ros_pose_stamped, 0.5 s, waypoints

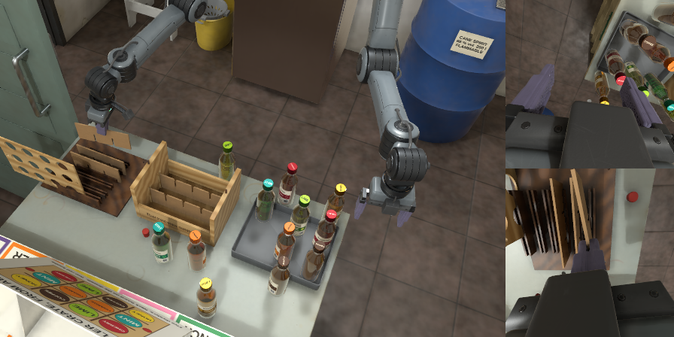R 321 -491 1012, 0 -18 -98, -100 5 -1, 3. L 552 327 1164, 0 0 -100, 0 -100 0, 94. Base. Camera 1204 70 2134, -60 -6 -80, -18 98 6
right_pose: {position: {x: 0.3210, y: -0.4915, z: 1.0123}, orientation: {x: 0.687, y: -0.720, z: 0.068, w: 0.062}}
right_gripper: {position: 0.0028}
left_pose: {position: {x: 0.5516, y: 0.3270, z: 1.1637}, orientation: {x: 1.000, y: 0.000, z: 0.000, w: 0.000}}
left_gripper: {position: 0.0940}
base: {forward: 0.0000, left: 0.0000, turn_left: 0.000}

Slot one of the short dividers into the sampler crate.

right_pose: {position: {x: 0.3456, y: -0.4280, z: 1.0985}, orientation: {x: 0.810, y: -0.577, z: 0.093, w: 0.052}}
right_gripper: {position: 0.0001}
left_pose: {position: {x: 0.5518, y: 0.3272, z: 1.1639}, orientation: {x: 1.000, y: 0.000, z: 0.000, w: 0.001}}
base: {forward: -0.0001, left: -0.0006, turn_left: 0.000}
